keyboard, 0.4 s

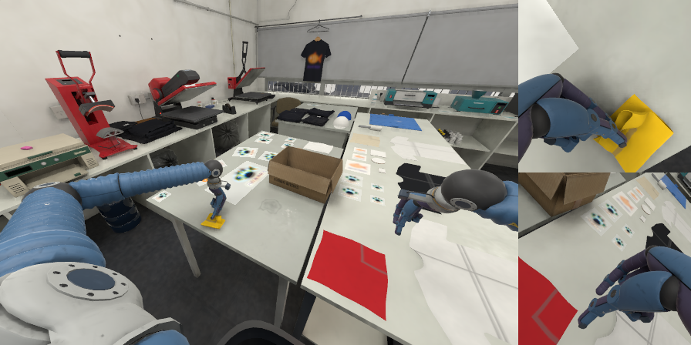R 443 446 372, -12 99 -4, 41 8 91, 17, tips 17 18 145, 15 67 142, 6 33 80, -9 31 70. L -221 627 584, -27 74 -61, -31 -67 -68, 0, tips 17 -30 145, 15 -45 144, 7 -37 69, -9 -35 58. Camera 649, 0 54 84, 100 1 0

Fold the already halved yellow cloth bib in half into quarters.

R> z2 L> d3 r3 w9 i5 l2 z4 thumb -2 29 2 index -5 -36 11 middle 0 1 9 ring 0 3 10
